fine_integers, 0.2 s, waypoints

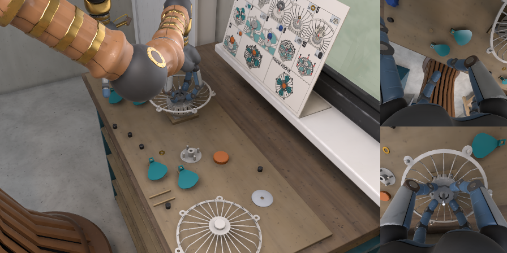R 630 38 99, -1 -1 -100, 80 60 -1, 49, tips 0 -33 179, 34 0 179, 0 36 178, -35 0 178. L 443 190 139, 0 0 -100, 95 -32 0, 30, tips 0 25 179, 146 0 157, 0 -25 179, -146 0 157. Base. Camera 230 -881 819, 33 68 -65, 90 -43 0
62980,3750,9906,-14026,-28082,140,4932,0,-3329,17898,3411,4,17861,-20,3563,17814,-3485,-39,17806,44347,18951,13879,25492,18357,-51,3001,0,2509,17892,14644,11,15714,-13,-2451,17890,-14564,13,15737,0,0,0

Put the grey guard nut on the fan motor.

62968,3796,9727,-20026,-24257,147,3451,0,-2326,17490,2040,137,17340,-115,2071,17218,-2127,6,17236,44353,18934,13862,25502,18361,-48,3010,0,2466,17849,14689,12,15730,-13,-2498,17936,-14555,15,15754,3,-9,-1
